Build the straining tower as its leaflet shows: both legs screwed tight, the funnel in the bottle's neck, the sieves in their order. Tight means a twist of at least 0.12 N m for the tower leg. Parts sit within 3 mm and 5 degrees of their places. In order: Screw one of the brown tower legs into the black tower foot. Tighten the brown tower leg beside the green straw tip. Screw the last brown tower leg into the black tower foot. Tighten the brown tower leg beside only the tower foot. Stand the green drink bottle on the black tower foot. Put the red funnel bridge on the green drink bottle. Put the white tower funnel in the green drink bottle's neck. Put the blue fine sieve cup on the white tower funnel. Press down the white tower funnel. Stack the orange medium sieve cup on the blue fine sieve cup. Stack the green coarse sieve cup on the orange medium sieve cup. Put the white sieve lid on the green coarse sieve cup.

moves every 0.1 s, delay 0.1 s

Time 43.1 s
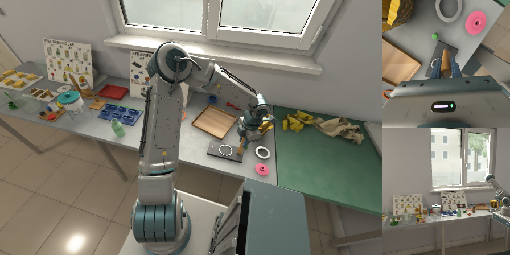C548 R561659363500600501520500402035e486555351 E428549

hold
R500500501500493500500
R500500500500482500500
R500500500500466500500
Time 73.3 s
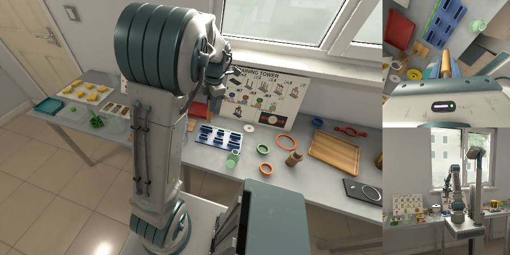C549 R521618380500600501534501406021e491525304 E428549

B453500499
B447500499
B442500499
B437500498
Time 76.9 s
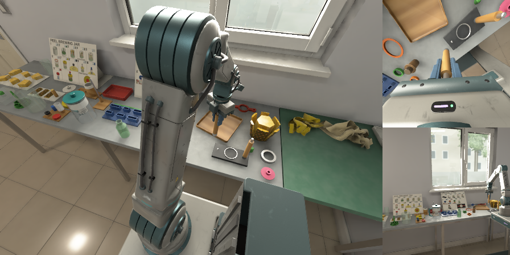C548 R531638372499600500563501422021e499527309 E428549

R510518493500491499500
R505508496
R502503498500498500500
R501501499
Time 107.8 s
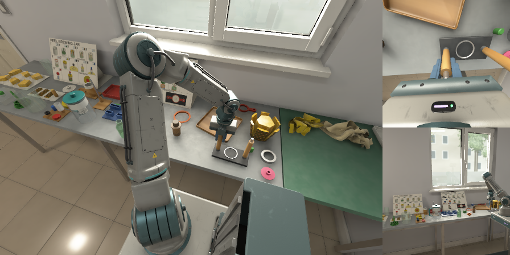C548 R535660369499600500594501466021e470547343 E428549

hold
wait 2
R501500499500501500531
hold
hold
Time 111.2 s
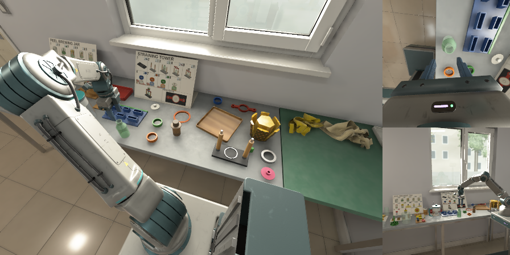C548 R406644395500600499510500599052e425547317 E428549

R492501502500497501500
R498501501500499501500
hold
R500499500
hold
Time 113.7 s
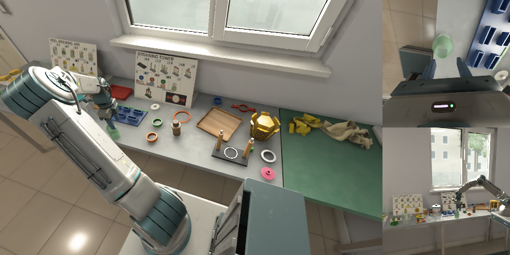C548 R399660395500600499507501600052e418557322 E428549

R485500497
R492500498
hold
R500500501
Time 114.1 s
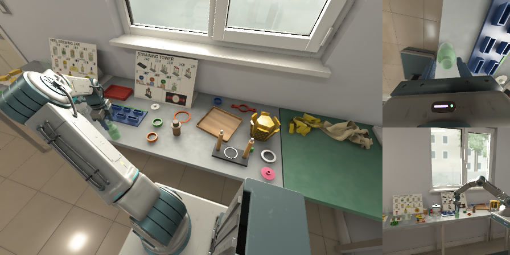C548 R393661394500600499507501600052e416558321 E428549

hold
hold
hold
R501500500500500500460
R500500499500500500460
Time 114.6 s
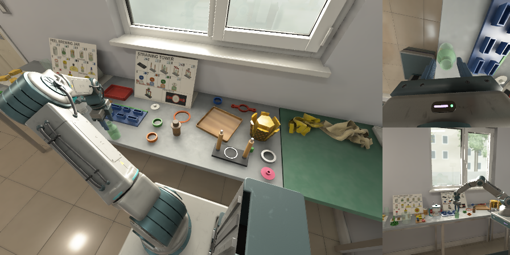C548 R393661395500600499507501600052e416558321 E428549

R500500500500500500460
R500500500500500500490
R500493500500500500490
R500480499500500500490
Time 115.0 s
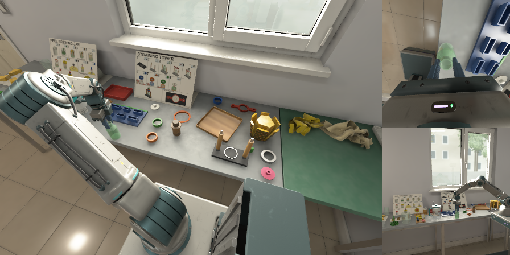C548 R393661394500600499507501600030e417558321 E428549

R500472499
R500473499
R500481500
hold
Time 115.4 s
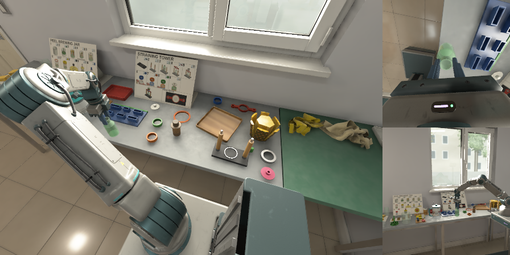C548 R393652394500600499507501600030e418554319 E428549

hold
hold
hold
hold
R510486498500503500500
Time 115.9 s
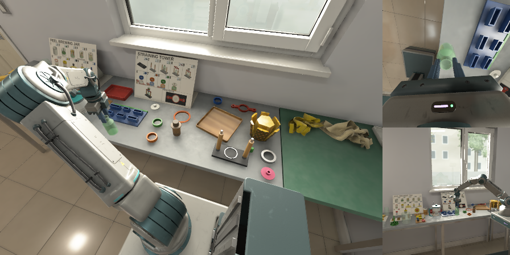C548 R393650394500600499507501600030e419554318 E428549

R522473496500506500500
R540466493500509500500
R555470491500513500500
R563475489500516500500
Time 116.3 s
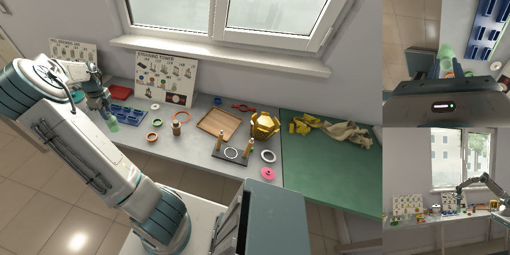C548 R405640392500600499516501599030e427544313 E428549

R566479487500517500500
R567482486500517499500
R568483487500516499500
R569483487500516499500
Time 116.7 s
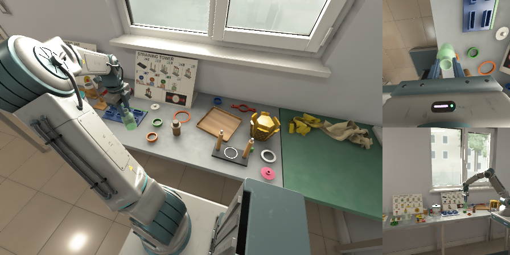C548 R431632387499600500539500592030e440533307 E428549

R570483486499517500500
R569483486499517500500
R569483486500517500500
R570484486500517499500
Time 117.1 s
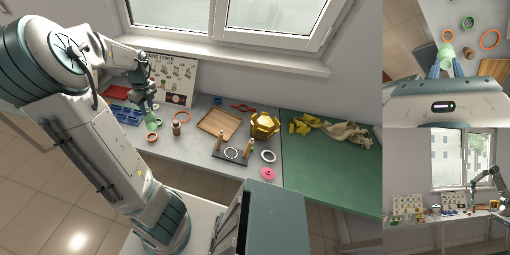C548 R459625381499600500559501581030e454527301 E428549

R570485486500517499500
R569484486500517499500
R568483487500517500500
R568482487500517500500
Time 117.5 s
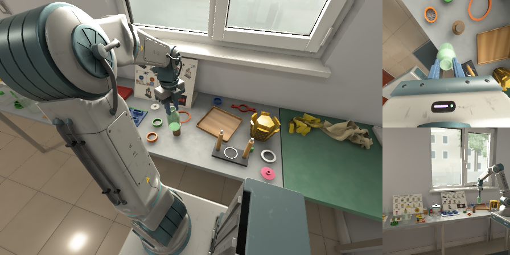C548 R487619375499600500577500564030e465523298 E428549

R568483488500517499500
R568483488500517499500
R568483488500517500500
R569487487500517500500
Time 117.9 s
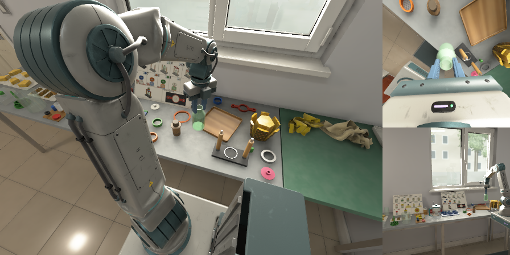C548 R515612370499600501590501544030e469524302 E428549

R569493487500517499500
R565507487500516499500
R557523489500513499500
R540544492500509500500
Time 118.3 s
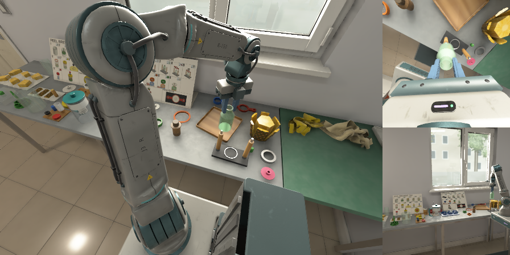C548 R542611365499600501598501522030e474529317 E428549

R522559495500505500500
R509566498
R503562500500501499500
R500546501
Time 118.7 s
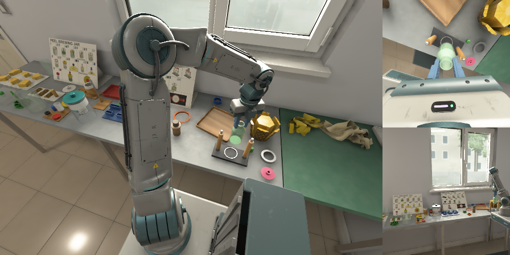C548 R551635363499600501599501516030e480537331 E428549

R498528500
R498513500
R499507500
hold
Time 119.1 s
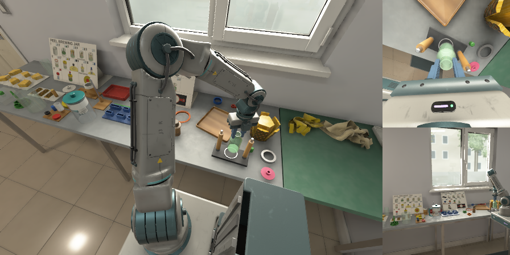C548 R551646363499600501599501515030e481540335 E428549

hold
R499499500
hold
hold
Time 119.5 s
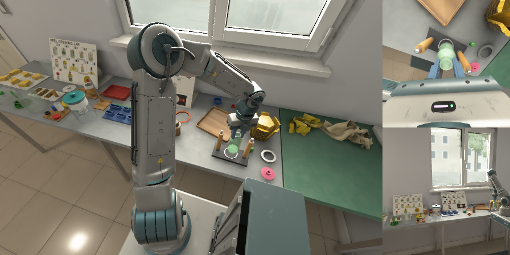C548 R551646363499600501599500515030e481540335 E428549

hold
R499509501
R498518501
R498523501
R500520500
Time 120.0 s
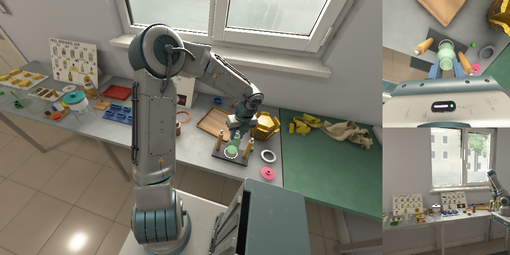C549 R550651363499600501599501515030e482542338 E428549

R500515499
R500511499
hold
hold
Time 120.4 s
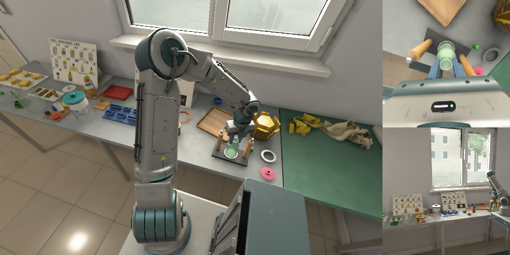C548 R550657363499600501599500515030e484544340 E428549

hold
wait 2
R500501500500500500540
R500501500500500500540
R500501500500500500538
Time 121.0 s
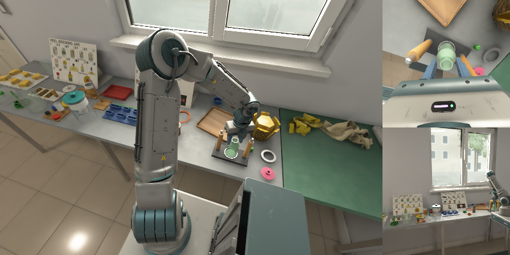C548 R550657363499600501599501515070e484544340 E428549

hold
hold
hold
R500491500
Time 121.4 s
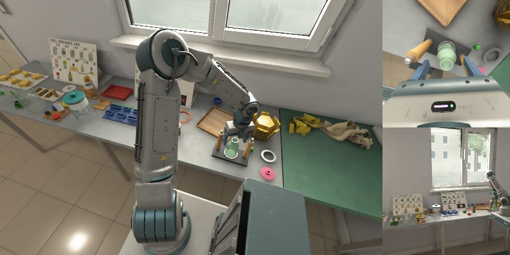C548 R550657363499600501599501515086e484544340 E428549

R500476500
R499465501501494500500
R499464502502485500500
R499474508503471501500
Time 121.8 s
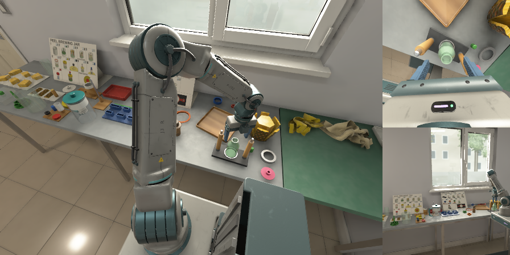C548 R550646364499600502597500524086e482538334 E428549

R501488515504457503500
R504500521504447504500
R506506524504443505500
R507507526504442506500
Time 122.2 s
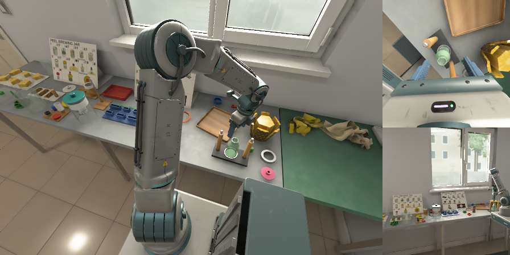C548 R551643371492600504560501580086e490538332 E428549

R507507528503442507500
R508506529501442507500
R510506528500441507500
R511506528499441507500
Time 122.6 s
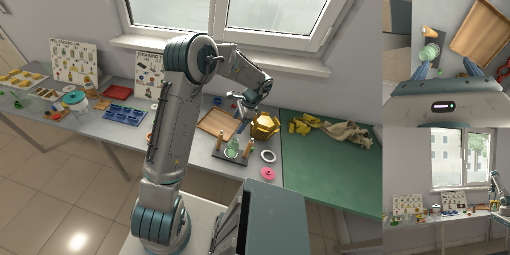C548 R555646382482598495481502598086e503546339 E428549

R512506529497442507500
R512506531496442506500
R515506531495442504500
R518506530494442503500
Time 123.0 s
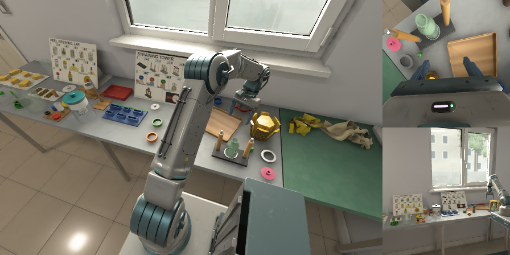C548 R560648394486596475415501553086e512561349 E428549

R519506531493442502500
R520508533493442500500
R520510536494442499500
R521512538494442498500
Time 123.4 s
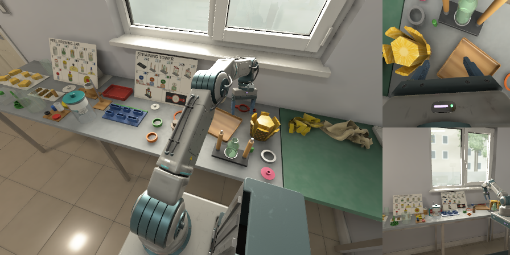C548 R569651407511592463403501474086e514578358 E428549

R522514539494441496500
R523514542495441494500
R523513546497441494500
R524513549498441493500
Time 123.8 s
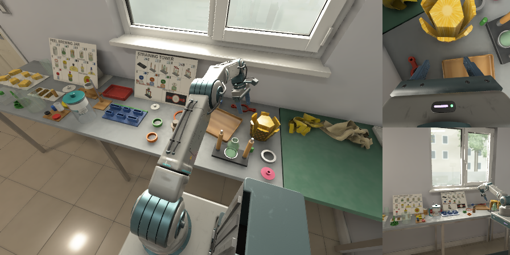C548 R579657424542588478453500411086e512586362 E428549

R523514550500441493500
R520515548501446493500
R518516544502455494500
R513517535502467496500
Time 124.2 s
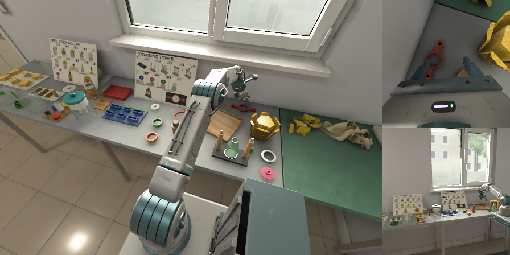C548 R586662442553584510519500402086e514586362 E428549

R509514523502479498500
R504509513502489499500
R502505507502495499500
hold
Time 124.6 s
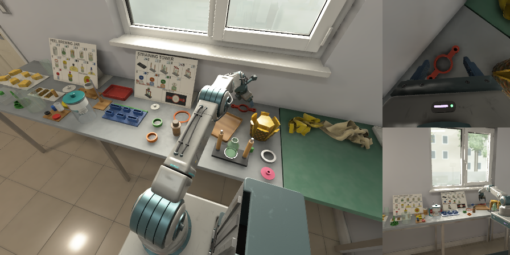C548 R589668451550582526545500411086e519593361 E428549

hold
R500500500
hold
hold
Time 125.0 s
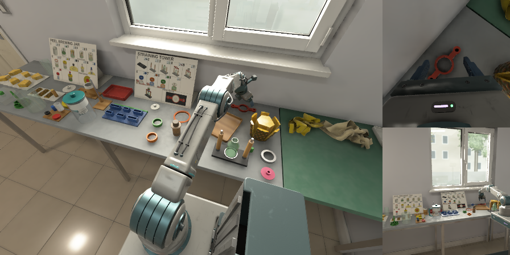C548 R590668451551582526545501411086e520593361 E428549

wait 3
R501500499
hold
hold
R500499500
hold
R500501500500500500492
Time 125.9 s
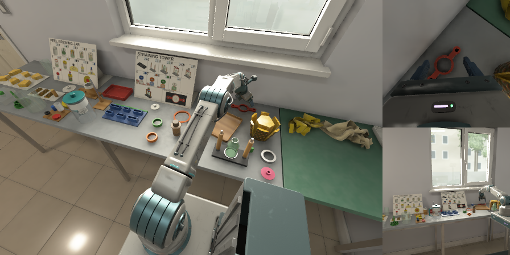C548 R590668451551582526545501411086e520593361 E428549

R498511503
R497522506
R497531507
R498530506
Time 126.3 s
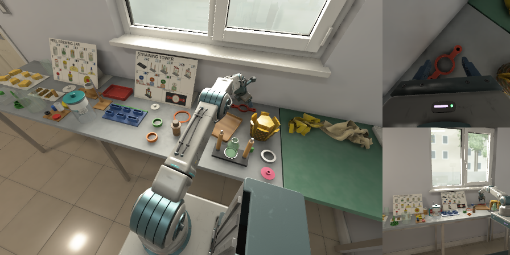C549 R589673452550582526545501411078e520600362 E428549

R499524503
R500516501
R500507500
hold
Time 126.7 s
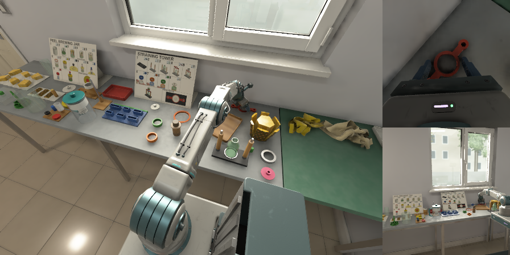C548 R589682453550582526545501411078e520607363 E428549

hold
R500500500
hold
hold
hold
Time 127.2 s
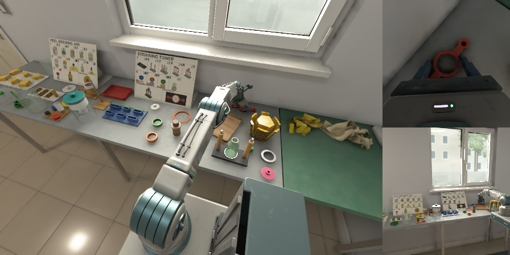C548 R589683453550582526545501411078e520607363 E428549

R500499500500500500460
R500500500500500500460
R500500500500500500490
R500500499500500500490
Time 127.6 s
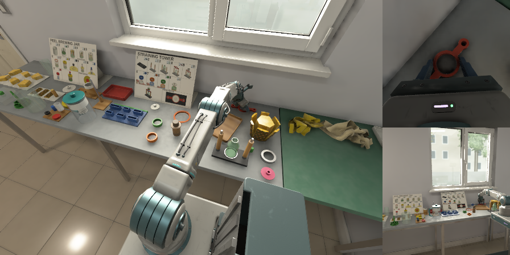C548 R589683453550582526545501411067e520607363 E428549

R500497500500500500490
R500486500
R500475500
R500472499
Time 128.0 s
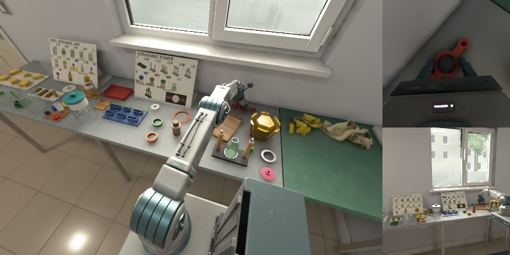C549 R589678453551582526545501411067e520603363 E428549

R500477499
R500487500
hold
hold
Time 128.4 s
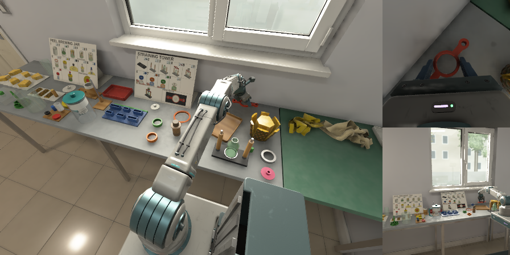C548 R589671453550582526545501411067e520599362 E428549

hold
hold
R498488490500508500500
R495474480500518500500
R490455468500529500500
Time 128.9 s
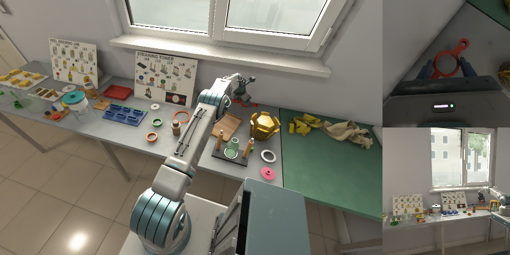C549 R588667450553582521535501406067e517594362 E428549

R487448459499537500500
R485449453499543500500
R484458450499546500500
R482472449499548500500
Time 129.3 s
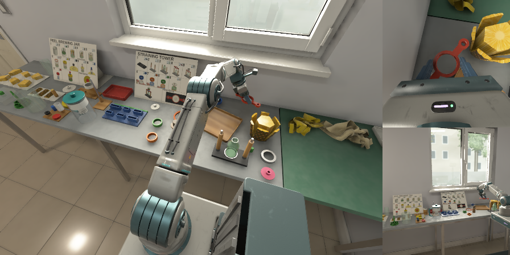C548 R583648432556582490480501402067e509582362 E428549

R481483449499548500500
R479490449499548500500
R479491450500548501500
R479491450500549501500
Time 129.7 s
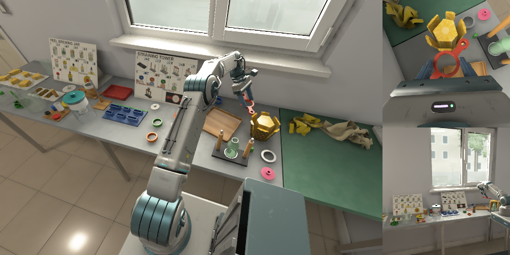C549 R575642411538582458424502435067e509580361 E428549

R479490450499549501500
R477490452499548501500
R475489453499548501500
R475489454499548500500
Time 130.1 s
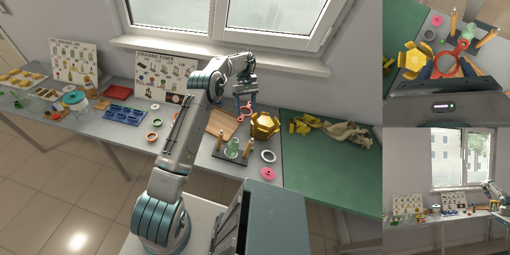C548 R565638391503582444400501497067e512573356 E428549

R477490454500548500500
R478491455500548501500
R478491457500548501500
R480491460500546501500
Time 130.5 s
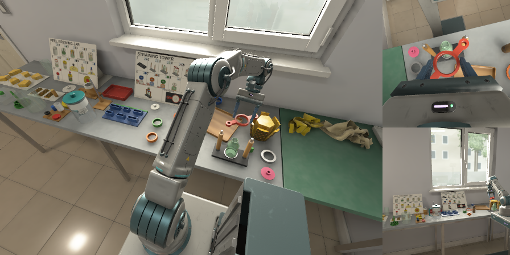C548 R556635374467582454419501559067e512558346 E428549

R482491465500543501500
R486493474500532501500
R491496484500521500500
R495498493499511500500
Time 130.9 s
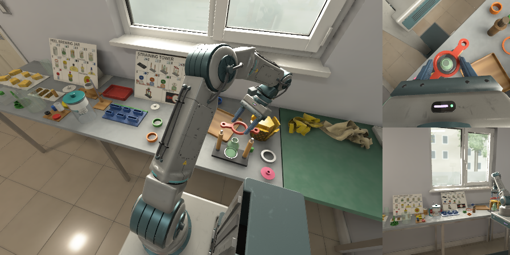C548 R550632363450582474455501589067e511548337 E428549

R497499496500505500500
hold
R500499499500500500500
hold
